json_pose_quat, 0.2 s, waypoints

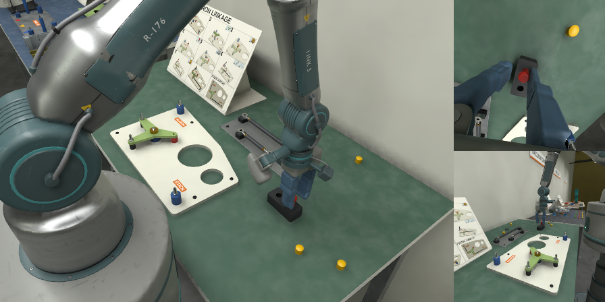R 480 -60 46, 0 0 -100, -100 4 0, 33. Base. Camera 2 -430 684, 47 61 -64, 79 -62 -1
{"arm": {"position": [0.480, -0.060, 0.046], "rotation": [0.002, 0.694, -0.720, 0.000], "gripper": 0.033}, "base": [0.000, 0.000, 0.000]}

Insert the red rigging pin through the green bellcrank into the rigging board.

{"arm": {"position": [0.481, -0.060, 0.045], "rotation": [0.000, 0.694, -0.720, -0.001]}}
